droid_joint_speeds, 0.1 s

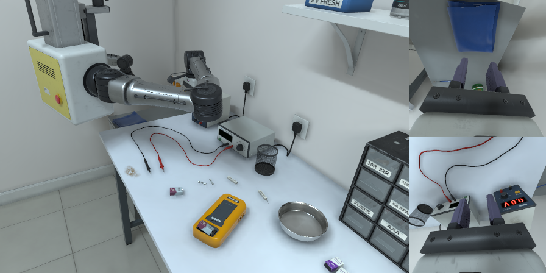R joints 92 74 -80 131 98 -98 75, 369 -330 967, 0 1 -100, 30 95 1, 36. L joints 67 59 -79 120 75 -89 42, 433 277 812, 0 1 -100, 31 95 1, 39. Torso joints 222. Base. Camera -491 -1167 1470, 65 57 -50, 68 -73 4

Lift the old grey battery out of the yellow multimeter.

[0.00, 0.00, 0.00, 0.00, 0.00, 0.00, 0.00, 0.62, 0.33, -0.35, 0.15, 0.10, 0.29, -0.40, 0.03, 0.58, 0.000, 0.000, 0.000, 0.00]
